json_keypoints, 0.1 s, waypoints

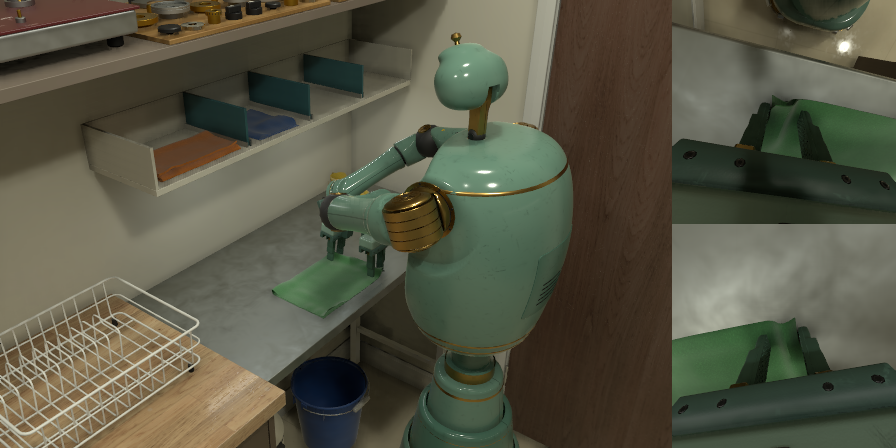R 525 -127 874, 11 4 -99, 0 -100 -4, 36. L 377 -127 874, 0 4 -100, 0 100 4, 35. Base. Camera -547 1239 1919, 54 -69 -48, -79 -61 -1
{"right": {"points": [512.0, -131.4, 993.4, 524.9, -99.3, 875.2, 524.8, -154.8, 873.2]}, "left": {"points": [377.4, -131.5, 993.5, 377.3, -99.2, 874.7, 377.2, -154.2, 872.5]}, "base": [0.0, 0.0, 0.000]}

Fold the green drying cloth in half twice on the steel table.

{"right": {"points": [511.8, -128.8, 991.9, 524.8, -102.1, 873.8, 524.8, -143.5, 871.7]}, "left": {"points": [377.1, -128.5, 991.0, 377.2, -101.6, 872.3, 377.1, -142.3, 870.1]}, "base": [0.3, -0.2, 0.000]}
